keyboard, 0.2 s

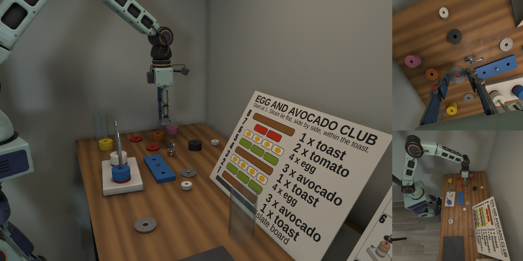R -117 320 1033, 0 100 1, 30 1 -95, 50. Base. Camera 452, 0 34 94, 100 -1 0

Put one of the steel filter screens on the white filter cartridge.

> a28 r22 s39 x12
